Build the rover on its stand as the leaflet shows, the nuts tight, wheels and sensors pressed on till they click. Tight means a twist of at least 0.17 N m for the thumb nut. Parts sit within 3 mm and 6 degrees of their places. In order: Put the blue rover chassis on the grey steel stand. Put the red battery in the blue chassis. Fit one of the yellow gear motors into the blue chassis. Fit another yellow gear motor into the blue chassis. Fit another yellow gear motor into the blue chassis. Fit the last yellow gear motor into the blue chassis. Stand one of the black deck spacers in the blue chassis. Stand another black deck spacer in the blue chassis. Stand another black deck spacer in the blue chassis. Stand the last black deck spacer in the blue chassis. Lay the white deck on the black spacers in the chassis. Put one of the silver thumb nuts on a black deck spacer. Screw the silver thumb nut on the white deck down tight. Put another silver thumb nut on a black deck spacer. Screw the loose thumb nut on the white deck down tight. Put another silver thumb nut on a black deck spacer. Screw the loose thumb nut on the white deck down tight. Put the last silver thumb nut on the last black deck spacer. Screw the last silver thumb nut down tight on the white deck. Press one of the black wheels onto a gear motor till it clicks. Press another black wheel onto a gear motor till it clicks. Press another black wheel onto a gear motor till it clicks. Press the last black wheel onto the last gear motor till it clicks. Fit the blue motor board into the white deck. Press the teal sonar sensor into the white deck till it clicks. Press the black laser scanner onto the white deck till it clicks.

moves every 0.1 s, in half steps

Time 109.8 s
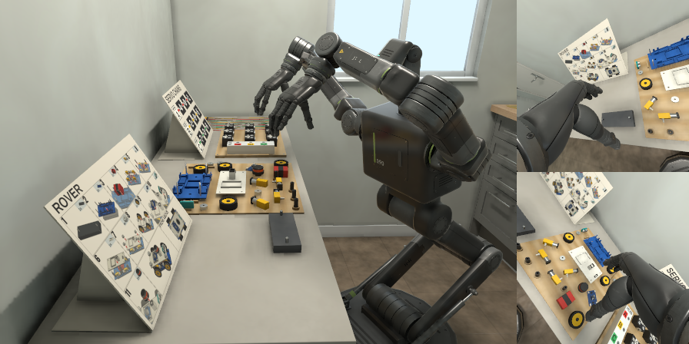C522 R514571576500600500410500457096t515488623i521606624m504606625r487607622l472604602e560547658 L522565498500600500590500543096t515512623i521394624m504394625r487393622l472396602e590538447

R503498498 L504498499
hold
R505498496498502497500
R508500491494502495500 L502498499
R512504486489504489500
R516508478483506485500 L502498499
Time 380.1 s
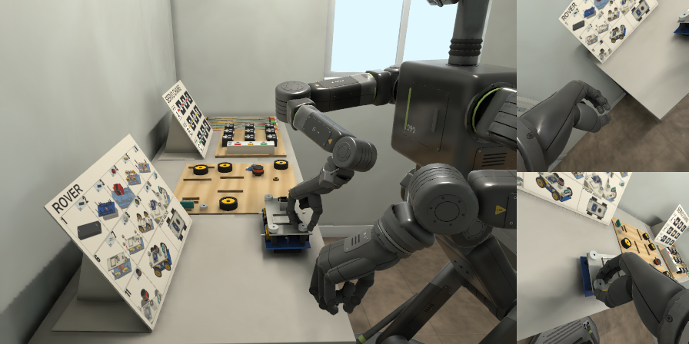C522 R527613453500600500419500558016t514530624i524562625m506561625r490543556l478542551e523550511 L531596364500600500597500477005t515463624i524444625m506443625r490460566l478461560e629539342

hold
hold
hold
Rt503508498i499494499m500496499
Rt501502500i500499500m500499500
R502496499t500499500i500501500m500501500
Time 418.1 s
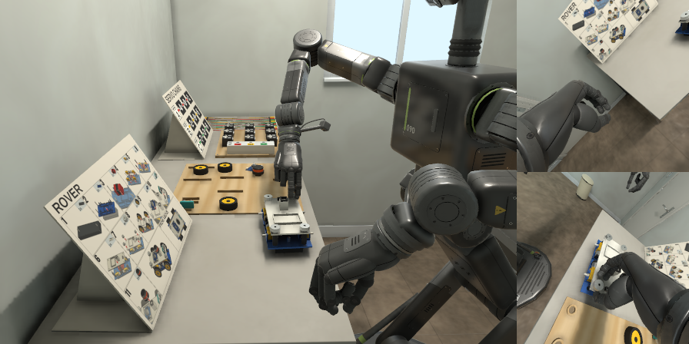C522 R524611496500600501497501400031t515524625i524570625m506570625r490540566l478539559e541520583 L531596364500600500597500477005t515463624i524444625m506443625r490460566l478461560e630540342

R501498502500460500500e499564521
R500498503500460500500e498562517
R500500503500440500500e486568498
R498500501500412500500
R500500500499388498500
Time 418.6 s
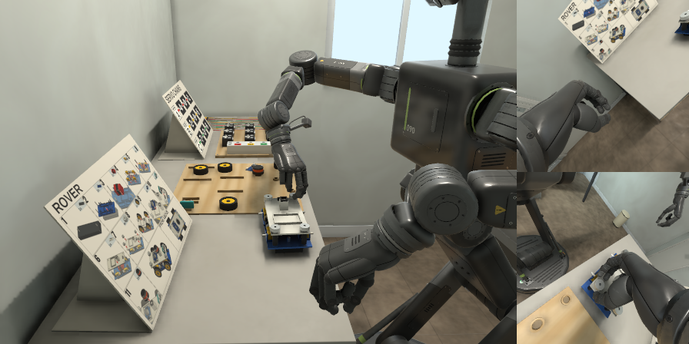C522 R524611497499600501550501413031t515524625i524570625m506570625r490540566l478539559e538536584 L531596364500600500597500477005t515463624i524444625m506443625r490460566l478461560e630540342

R499496498499378498500
R499498498502372499500e440512400
R502500499502370499500
R502498499500368500500e453496390
R501500502500370500500e464482394
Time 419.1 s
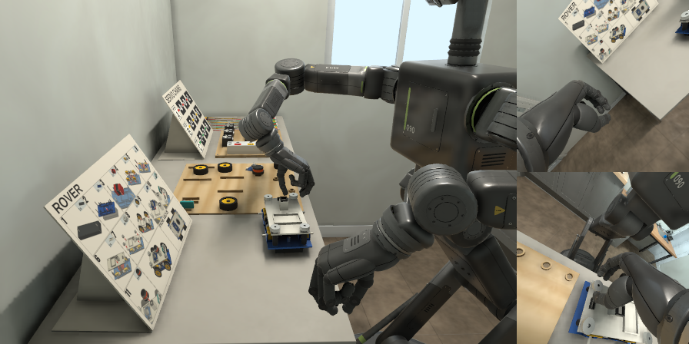C522 R524611496501600499600499505031t515524625i524570625m506570625r490540566l478539559e525540562 L530596364500600500597500477005t515463624i524444625m506443625r490460566l478461560e630540342

R498500501501370502500
R500504503502368503500e480480409
R500508503502382503500t500505500i500495500m500495500
R500506503502408503500
R500504503501440502500t500505500i500495500m500495500e497492470
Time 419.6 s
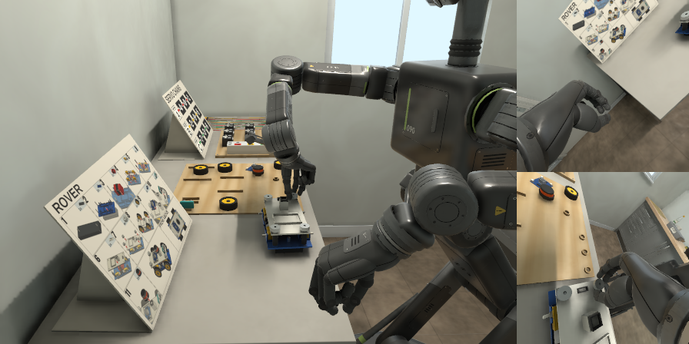C522 R524612496500600500553500585022t515528625i524566625m506566625r490540566l478539559e520537544 L531596364500600500597500477005t515463624i524444625m506443625r490460566l478461560e630540342

R500504503501470502500t500505500i500495500m500495500
Rt500504500i500495500m500495500
Rt500499500i500499500m500495500
R501500502500514500500t500504499i499497499m500499499
R501500502500538500500t501510497i499495498m500497498r500500498l501501498
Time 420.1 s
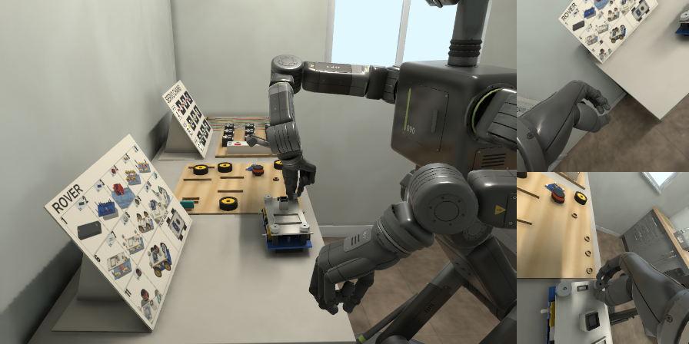C522 R524612496500600501552499586018t515530625i524563626m506563625r490540566l478539559e520536542 L531596364500600500597500477005t515463624i524444625m506443625r490460566l478461560e630540342

R500500503498570501500t501514496i499493498m500496497r500500497e503508530
R500500503498602501500m500495498l501500497
R501500504498622501500m500494498r500500497l500500498e512512569
R501500504500630500500t503513497i498492498m500493498r500500497l500500498
R501498504500628500500t503514496r500500497l500500498e527506590
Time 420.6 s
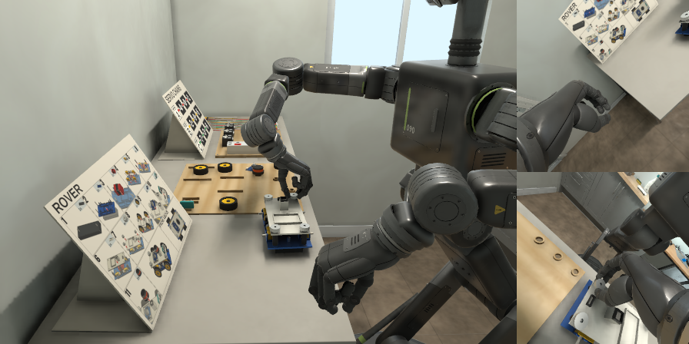C522 R524613496500600501600500510016t514532624i524562626m506562625r490540561l479540555e523539555 L530596364500600500597500477005t515463624i524444625m506443625r490460566l478461560e630540342

R501500504498628501500r500500497l501501498
R501500504498628501500l501501498e546496606
R501500504498630501500r500501497l500501498
R502500503498624501500e558486594
R502500503498614501500
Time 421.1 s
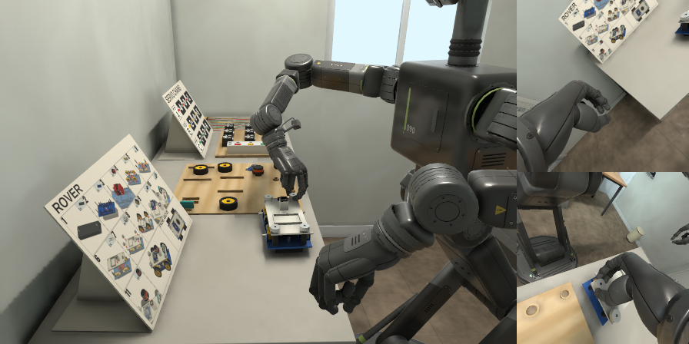C522 R524613496500600501555501416015t514532624i524562626m506562625r490541557l479541552e534538579 L531596364500600500597500477005t515463624i524444625m506443625r490460566l478461560e630540342

R502500503498604501500t503514496r500501499l500501499e547468557 Le501498502
R502500503498588501500
R502500503500572503500
R502500503500562503500t504514496m500493497r499501499l500500499e518478517
R504500502498558501500e516502518
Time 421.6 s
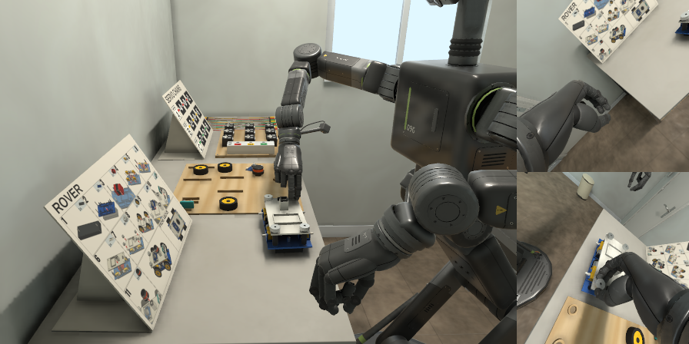C522 R524613497500600501489501401015t515532624i524562626m506562625r490542556l478542551e542531588 L531596364500600500597500477005t515463624i524444625m506443625r490460566l478461560e630540342

R504500502500562500500e517540525
R501500502500566500500
R501500502500570500500
R501500502501572502500
R501500502501584502500
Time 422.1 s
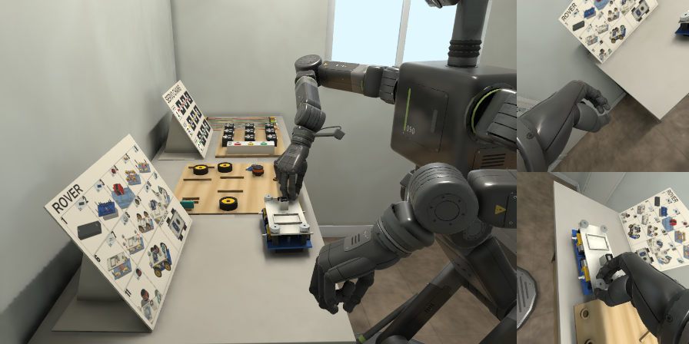C522 R525613497500600501437501423015t516532624i524562626m506562625r490543556l478542551e544541592 L531596364500600500597500477005t515463624i524444625m506443625r490460566l478461560e630540342

R501500502501598502500
R500500500498610501500
R500500500500620500500e427542392
R500500500501626502500
R502500499503630500500e433534357
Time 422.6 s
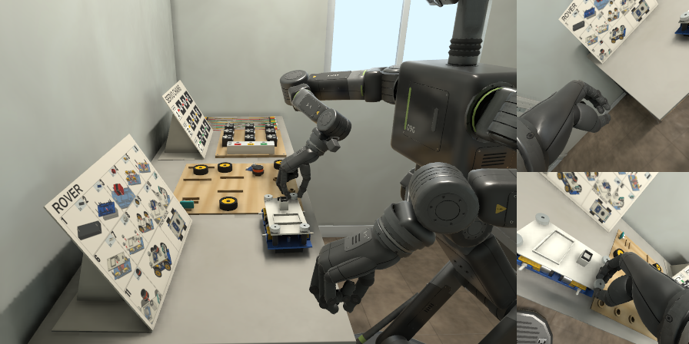C522 R525613496501600499400501499016t516531624i524562626m507562625r490543556l478542551e531551573 L531595364500600500597500477005t515463624i524444625m506443625r490460566l478461560e630539342

R502500499503618500500e445500370
R500498500503594500500e461466397
R500498500503560500500e477464434
R501498502503530500500
hold
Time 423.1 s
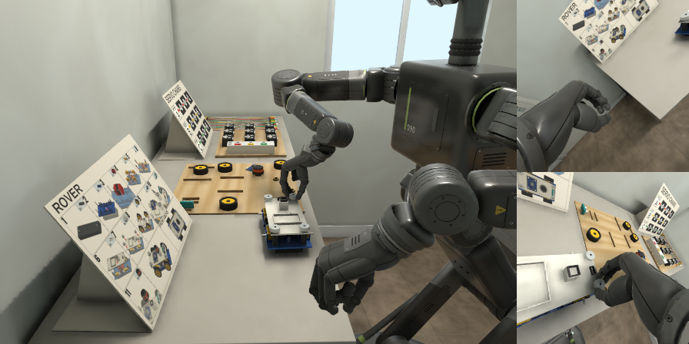C522 R525613496499600500423499564016t516531624i524562626m506562625r490543556l478542551e522548553 L531596364500600500597500477005t515463624i524444625m506443625r490460566l478461560e630539342

hold
hold
R500498503t501507498i499496499m500497499e499492496
Rt500499500i500499500m500499500e498482494
R500496503i500501500m500501500
R501496502500496500500t500499500i500502500m500502500
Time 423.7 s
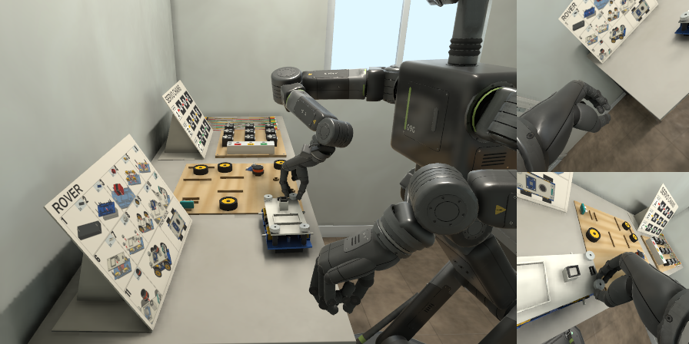C522 R525612496500600500423499564018t516529625i524563626m507563625r490543556l478542551e522546552 L531596364500600500597500477005t515463624i524444625m506443625r490460566l478461560e630539342

R501494502500476500500t500499500i500503500m500503500
R500492503500448500500t500498500i500503500m500503500
R501492504499414498500t500495500i500506500m500506500r500500503l500499503e520462568
R501492504500388497500m500504500r500499504e534450597
R501494504500374500500i499503500r501497504l501498506e554454623
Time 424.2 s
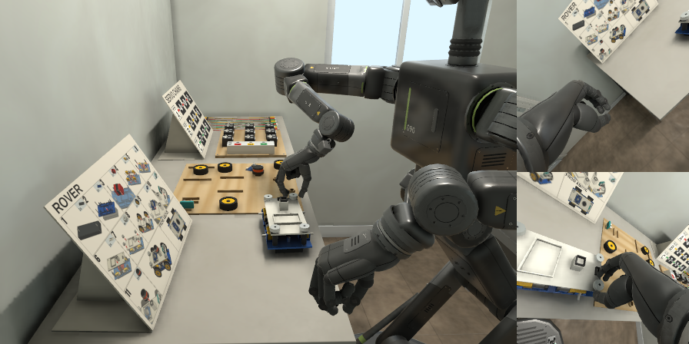C522 R524611496501600501401501516029t515525625i524570626m507569625r490542559l478541553e526539564 L531596364500600500597500477005t515463624i524444625m506443625r490460566l478461560e629540342

R502496503500372500500r500498505
R502498503500376500500r500499505l500500503e575470617
R502498503499386498500i500499499r500501503l500500502
R500496503497404500500r500500502e550462555
R498498501496426498500r500500502l501500501
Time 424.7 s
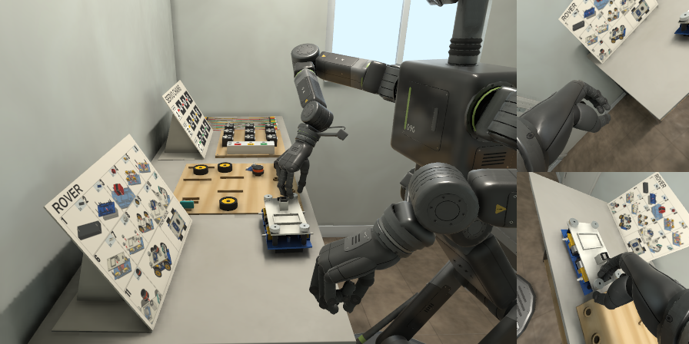C522 R525611497500600502434501425030t515524625i523569625m507569625r490540565l478539558e541530587 L531596364500600500597500477005t515463624i524444625m506443625r490460566l478461560e630539342

R497498500497444500500l501500501
R498498501499450498500
R500498503499452498500
R498498501500454500500e490440465
R497498502500458500500e491468472
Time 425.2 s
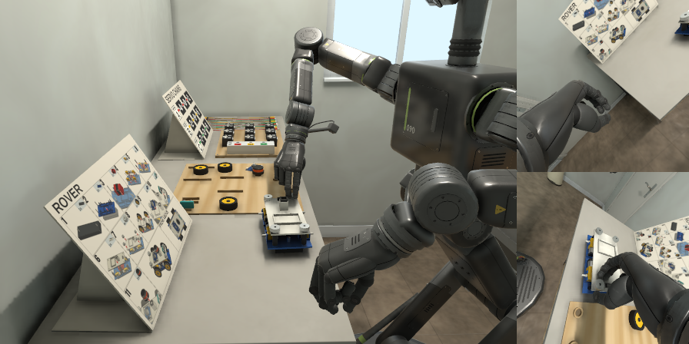C522 R525611497500600501473501404030t515524625i523569625m507569625r490540566l479539559e541518583 L531596364500600500597500477005t515463624i524444625m506443625r490460566l478461560e630540342

R497500502500462500500e495506496
R498500501500462500500
R501500502500460500500e501562527
R501498502499460498500
R501498504499462498500e499562516
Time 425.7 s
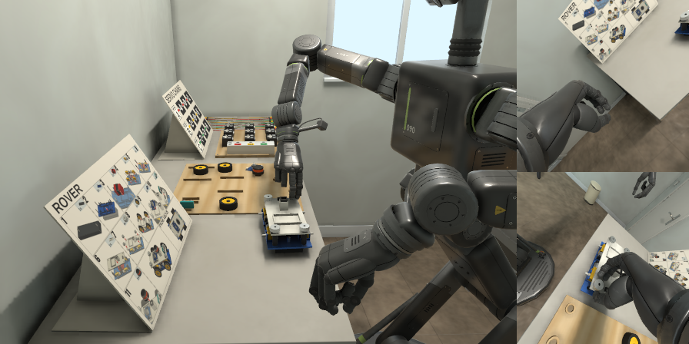C522 R524611496500600501503501400030t515524625i523569625m507569625r490540566l479539559e541526585 L531596364500600500597500477005t515463624i524444625m506443625r490460566l478461560e630540342

R501498502500446500500e491566505 Le500502500
R501500502500420500500e477570483 Le500498500
R498498501500396500500
R497500500499380498500
R499500498499372498500e441516407
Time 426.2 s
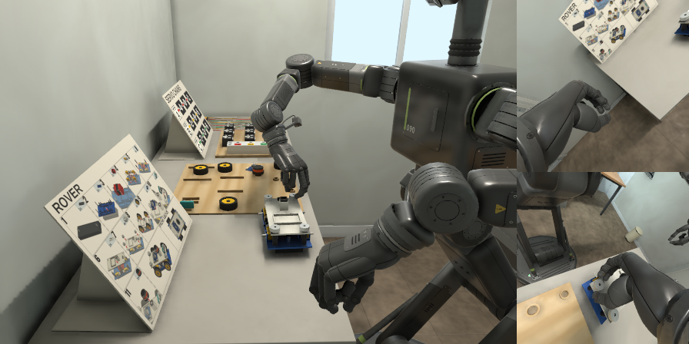C522 R524611497500600501570501428030t515524625i523569625m507569625r490540566l479539559e534539579 L531596364500600500597500477005t515463624i524444625m506443625r490460566l478461560e630540342

R500500497500370500500
R502498499501370502500e451494391
R501500502503370500500e461486394
R500500503503370500500e469474395
R500504503503370500500
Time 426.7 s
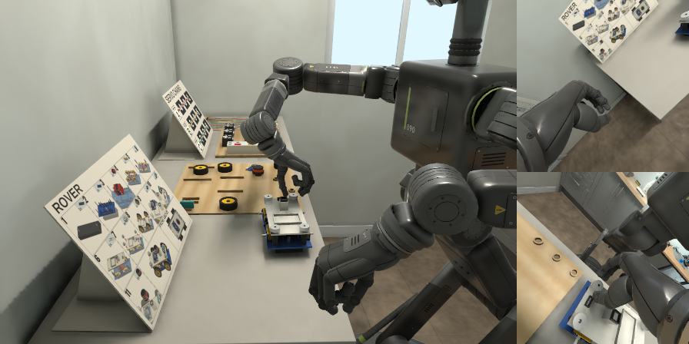C522 R524611496501600499595499532030t515524625i523569625m507569625r490540566l479539559e522538553 L530596364500600500597500477005t515463624i524444625m506443625r490460566l478461560e630539342

R500506503501378502500t500505500i500497500m500496500e487484427
R500508503501398502500i500496500m500495500
R500506503502428503500t499506500m500495500
R500502503501462502500t499505500i500496500m500495500
Rt499500500i500496500m500495500
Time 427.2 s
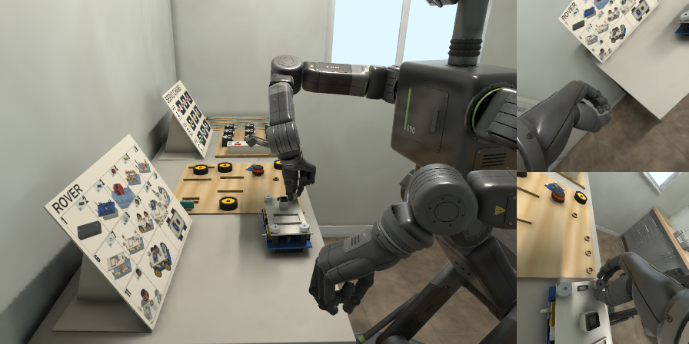C522 R524612496500600500548499588020t515529625i523565625m507564626r490540566l479539559e520537542 L531596364500600500597500477005t515463624i524444625m506443625r490460566l478461560e630540342

Rm500499500
R501500502501508502500t500503499i500501500m500498499
R501500502500530503500t501510497i500499499m500496498r500500499
R500500503498558501500t501515496i499496498m499494497r500500497l500500497e502506519
R499500506498592501500t501516495i499493498m499492497
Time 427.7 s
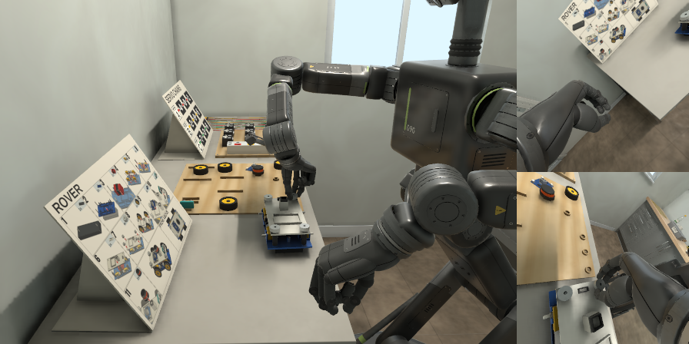C522 R524613496499600500563500578017t515531624i524563625m506563625r490540565l479539558e521537544 L531596364500600500597500477005t515463624i524444625m506443625r490460566l478461560e630540342

R499500506500616500500t502515496r500500497e510514563
R501500504500628500500r500500497l501501498e516514576
R501500504498630501500i499495499l501501498e525506592
R501500504498632501500r500500497l501501498
R501500504498630501500l500500498e543502605
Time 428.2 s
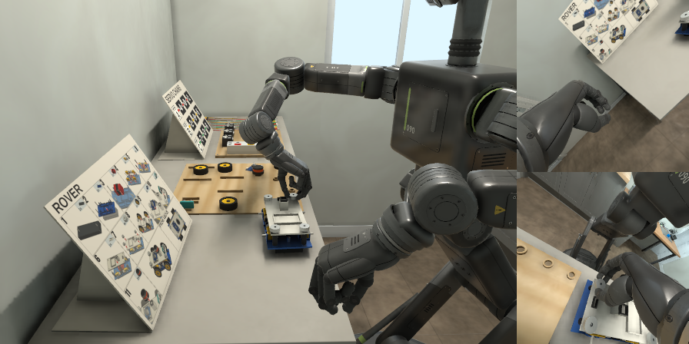C522 R524613496499600501599501484016t514532624i523563625m506563625r490540561l479540554e525540563 L530596364500600500597500477005t515463624i524444625m506443625r490460566l478461560e630539342

R502500506498630501500t504514496r500501497l500500498e552492604
R504500505498628501500
R502500503498620501500i499494498r500501498l500501498e557482587
R502500503498610501500
R502500503498594501500e539468543
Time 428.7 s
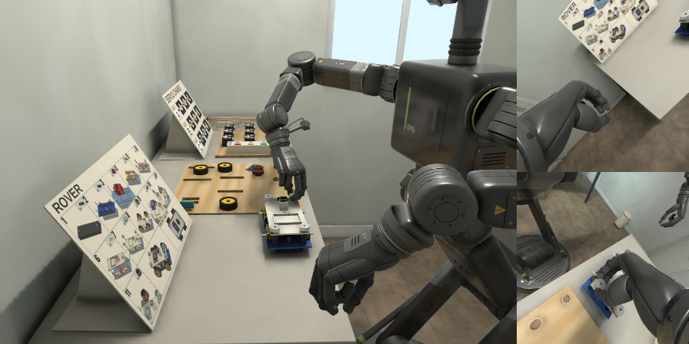C522 R524613497500600502535502406016t515532624i523563625m506562625r490541557l478541552e538536584 L531596364500600500597500477005t515463624i524444625m506443625r490460566l478461560e630539342

R502500503498576501500t502513496r499501499
R502500503498564501500
R504500502498558501500e516492518
R504500502498558501500r500502499e518532524
R504500502500564500500e518554527 Le500502500
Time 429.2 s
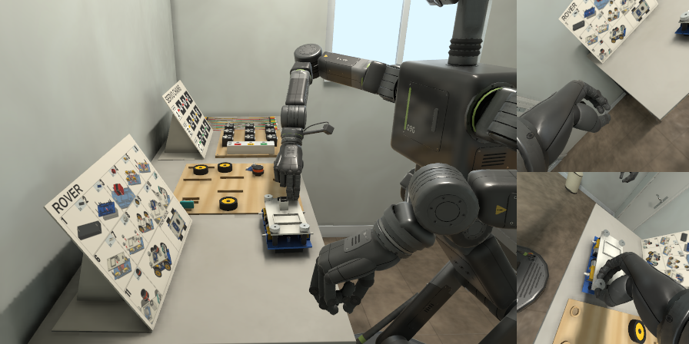C522 R525613497500600501483501401016t515532624i523563625m506562625r490542556l478541551e543533590 L531596364500600500597500477005t515463624i524444625m506443625r490460566l478461560e630540342

R501500502500568500500
R501500502501570502500
R501500502501578502500
R501500502500592503500
R500500500498604501500e450542438
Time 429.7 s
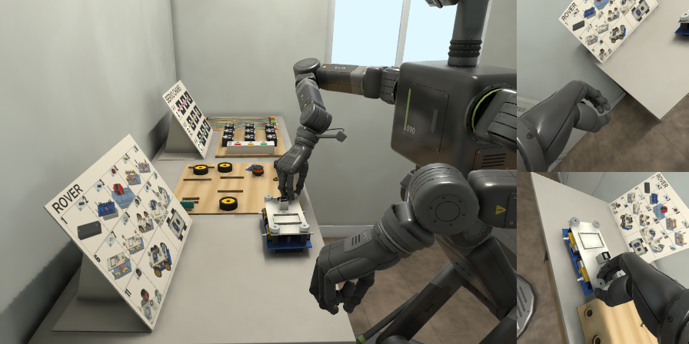C522 R525613497500600501424501436016t515532624i524563625m506562625r490543556l478541551e542544589 L531596364500600500597500477005t515463624i524444625m506443625r490460566l478461560e630540342

R500500500498616501500
R500500500501624502500e423544377
R500500500503630500500e429544363
R499500498503626500500e439512365
R500500500503602500500e456478390
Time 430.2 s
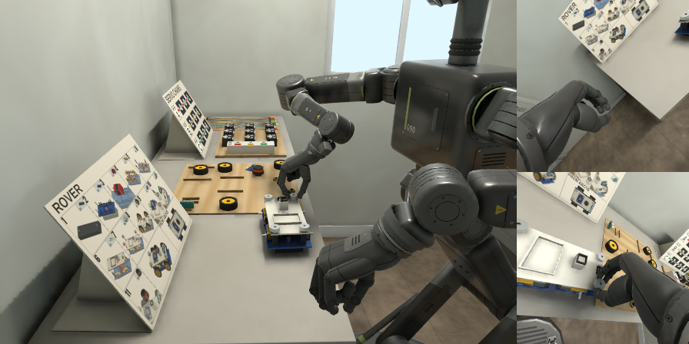C522 R525613496500600499406501534016t515532624i523563625m506562625r490543556l478541551e526553563 L531596364500600500597500477005t515463624i524444625m506443625r490460566l478461560e630539342

R500498500503574500500e471462419
R500498503503542500500
hold
hold
Rt501509498i499496499m500495498e498490497
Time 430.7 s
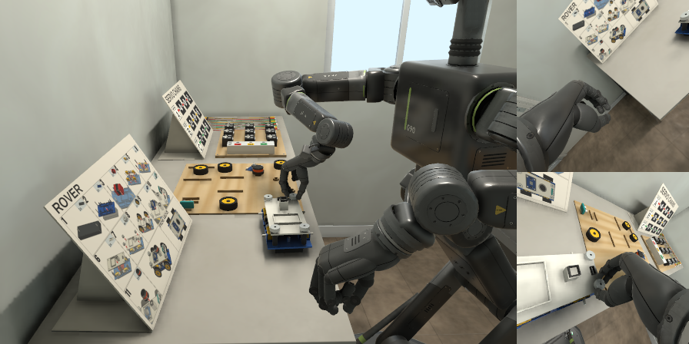C522 R525613496500600500423499564016t515531624i523563625m506562625r490543556l478541551e522549552 L531596364500600500597500477005t515463624i524444625m506443625r490460566l478461560e629539342

Rt501504499i500498500m500498499
R501498502t500501500i500501500m500501500e496482495
R501496502t500499500
R501496502500496500500t500499500i500502500m500501500
R500494503500476500500t500498500i500502500m500502500
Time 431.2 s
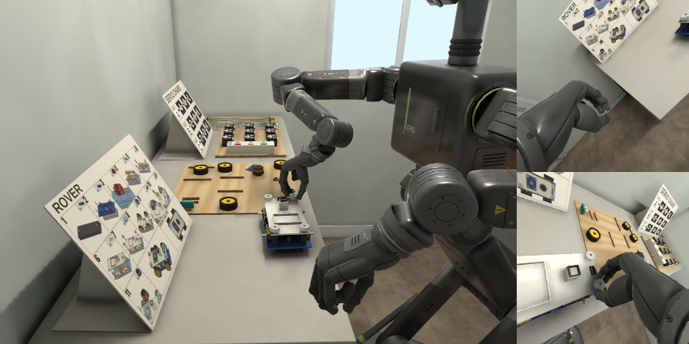C522 R525612496500600501422499563020t515529625i524565625m506564626r490543556l478541551e522546552 L531596364500600500597500477005t515463624i524444625m506443625r490460566l478461560e630539342

R500492503500448500500t500497500i500503500m500503500
R501492504499414498500t500495500i500505500m500506500r500500503l501498502e520462568
R501492504499388498500i500503501r500498506l500498505e536450599
R501494504499374498500r500496505l501498505e556454621
R502496503500370500500r500498505l500500502
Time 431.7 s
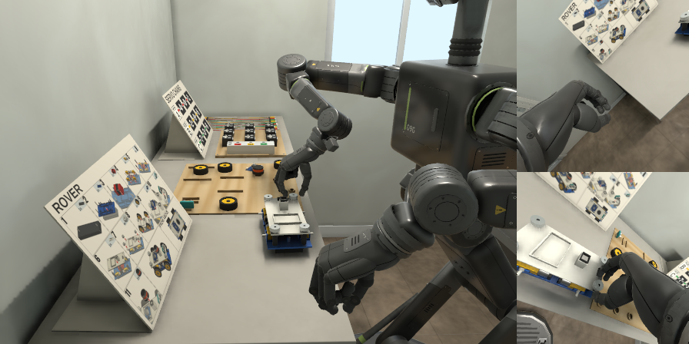C522 R524611496501600501400501493030t514524625i524570626m506570626r490541561l478539555e529537570 L531596364500600500597500477005t515463624i524444625m506443625r490460566l478461560e629539342

R502498503500378500500r500501503l500500502e574470615
R502498503497386500500m501500500r500501503l500500502
R500496503497404500500r500500502l501499502e549458553
R498498501497428500500l501500502
R497498500497444500500r500499501
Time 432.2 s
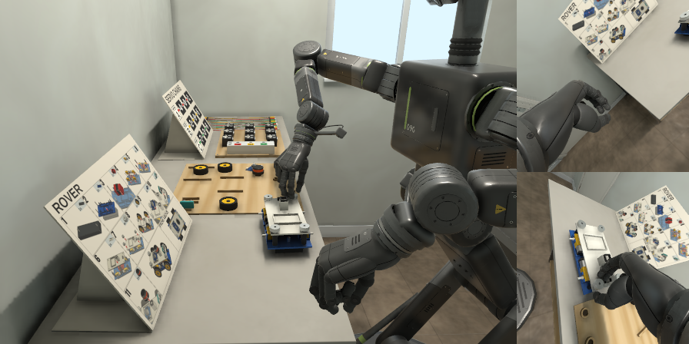C522 R525611497499600501439501421031t514524625i524569626m507570626r490541565l479539558e542528587 L531596364500600500597500477005t515463624i524444625m506443625r490460566l478461560e630539342

R500500500499450498500
R498498501499452498500l500500501
R497498502499454498500e491438462
R497498502500458500500e493466475
R498498501500462500500e496508498
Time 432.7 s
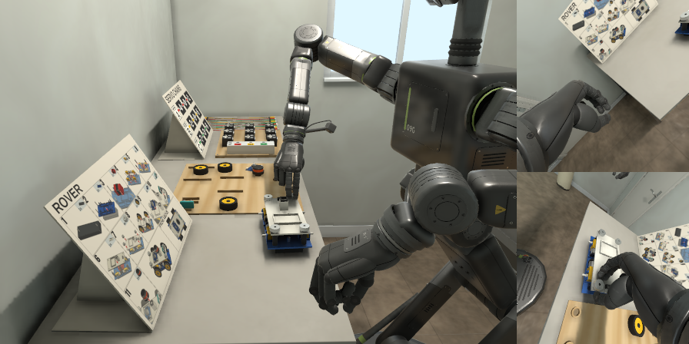C522 R524611497500600501479501402031t514524625i524569626m507570626r490540566l479539560e541516582 L531596364500600500597500477005t515463624i524444625m506443625r490460566l478461560e630539342

R500498500500462500500
R500498503500460500500e502562529
R501500504500460500500
R501500504499462498500e498560514
R500498500500446500500e490566503 Le502498499
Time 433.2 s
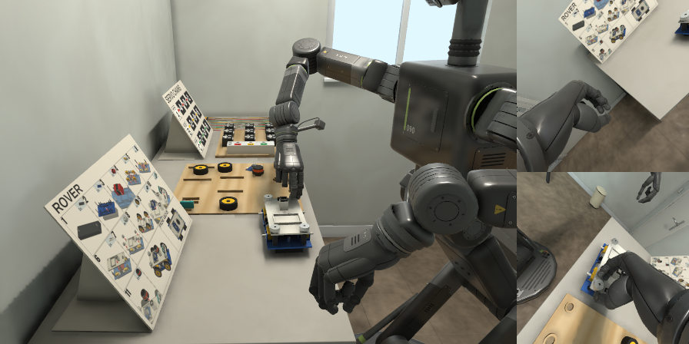C522 R524611497500600501512501401031t514524625i524569626m507570626r490540566l479539560e541528586 L531596364500600500597500477005t515463624i524444625m506443625r490460566l478461560e630539342

R500500500500418500500e475572481
R500500500500394500500
R500500500499382498500
R499498498499374498500e440512402
R499498498502370499500
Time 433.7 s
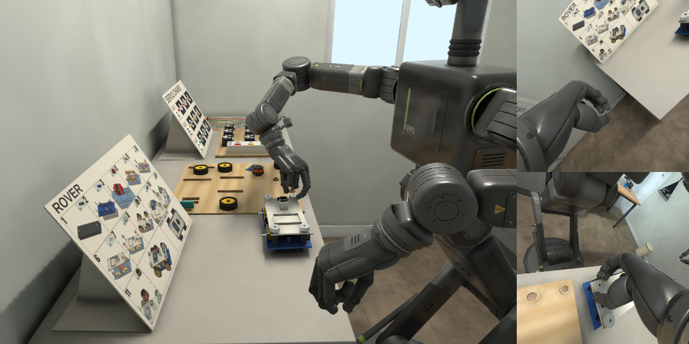C522 R524611497500600500584500446031t514524625i524569626m507570626r490540566l479539560e531540574 L530596364500600500597500477005t515463624i524444625m506443625r490460566l478461560e630539342

R499498498501370502500e450498389
R501502502501370502500e462492398
R500500503501370502500e470478399
R500502503503368500500
R500506503504376502500t501505500i500494500m500495500e486482423
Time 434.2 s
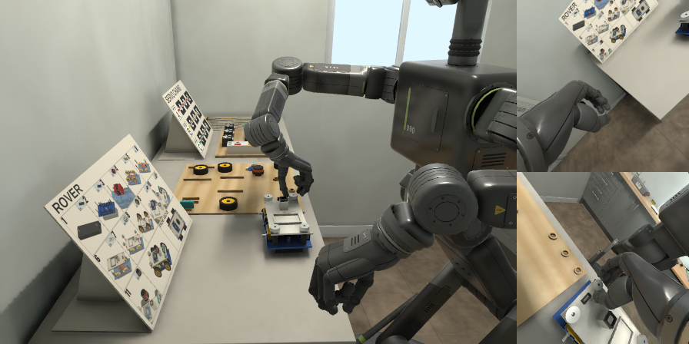C522 R524611496501600499586500552031t514524625i524569626m507570626r490540566l479539560e521538550 L530596364500600500597500477005t515463624i524444625m506443625r490460566l478461560e630539342

R502508503502398503500t501506500i500493500m500494500
R500506503501428502500i500493500m500494500
R500502503501462502500t500505500i500493500m500494500
Rt500499500i500498499m500494500
R500500503t500502499i499495498m500498499
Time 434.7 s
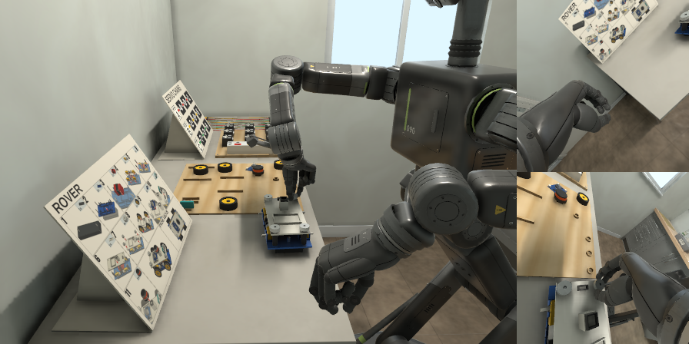C522 R524612496500600501547499588019t515529625i524563627m507563626r490540566l479539560e520537542 L531596364500600500597500477005t515463624i524444625m506443625r490460566l478461560e630540342

R500500503500508500500t501508498i499493498m499497498r500500499l500500499
R498500501500530500500t501515496i499492498m499495497r500500497l501500497e500502507
R498500501498558501500t501516495i499491497m500494497
R500500503498592501500i498490497m500493497r500500497l501501497e505510539
R501500504498618501500t503514496r500500497l501500497
